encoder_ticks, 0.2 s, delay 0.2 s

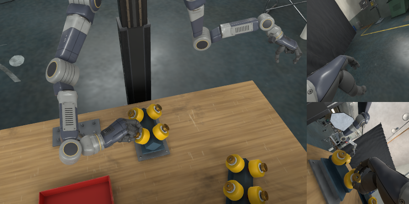R joints 27 59 -60 27 124 -106 -130, 524 -130 123, 0 71 -71, -47 62 63, 22, tips 15 29 124, 24 65 125, 6 67 125, -9 40 63, -21 39 57. L joints 92 23 -18 85 24 -58 -15, 266 698 80, 19 16 -97, -49 -84 -23, 62, tips 15 -8 124, 24 -85 125, 6 -85 125, -10 -40 67, -21 -39 59. Torso joints 666. Base. Camera 1009 -188 870, -63 16 -76, 26 97 0
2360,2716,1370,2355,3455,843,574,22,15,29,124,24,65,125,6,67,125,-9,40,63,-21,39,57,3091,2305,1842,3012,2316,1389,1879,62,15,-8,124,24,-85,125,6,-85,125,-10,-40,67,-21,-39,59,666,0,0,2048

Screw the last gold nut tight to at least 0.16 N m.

2442,2651,1381,2481,3456,946,766,7,16,41,120,23,58,124,6,59,122,-9,40,58,-21,40,54,3091,2305,1842,3012,2316,1389,1880,62,15,-9,124,24,-84,125,6,-85,125,-10,-40,66,-21,-39,59,665,0,0,2048
